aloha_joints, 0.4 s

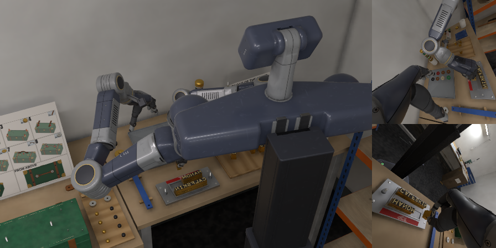R joints -22 69 -89 40 116 -83 -132, 350 190 923, -1 30 -95, -100 -3 0, 3, tips 16 34 124, 17 59 126, 7 45 62, -10 43 56, -22 42 51. L joints 85 69 -71 108 95 -83 -33, 403 302 1105, 0 0 -100, -63 78 0, 96, tips 15 12 123, 21 -106 124, 4 -106 125, -13 -107 122, -28 -104 102. Torso joints 684. Base. Camera -804 438 2147, 73 -17 -66, -23 -97 0
[1.491, 1.203, -1.243, 1.878, 1.656, -1.441, -0.574, 1.00, 0.015, 0.012, 0.123, 0.021, -0.106, 0.124, 0.004, -0.106, 0.125, -0.013, -0.107, 0.122, -0.028, -0.104, 0.102, -0.378, 1.210, -1.547, 0.699, 2.017, -1.445, -2.305, 0.04, 0.016, 0.034, 0.124, 0.017, 0.059, 0.126, 0.007, 0.045, 0.062, -0.010, 0.043, 0.056, -0.022, 0.042, 0.051, 0.684, 0.000, 0.000, 0.000]

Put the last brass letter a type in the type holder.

[1.489, 1.202, -1.244, 1.878, 1.655, -1.439, -0.572, 1.00, 0.015, 0.012, 0.123, 0.021, -0.106, 0.124, 0.004, -0.106, 0.125, -0.013, -0.107, 0.122, -0.028, -0.104, 0.102, -0.597, 1.135, -1.542, 0.341, 2.013, -1.522, -2.632, 0.00, 0.018, 0.048, 0.119, 0.019, 0.044, 0.120, 0.007, 0.045, 0.062, -0.010, 0.043, 0.056, -0.022, 0.042, 0.051, 0.685, 0.000, 0.000, 0.000]
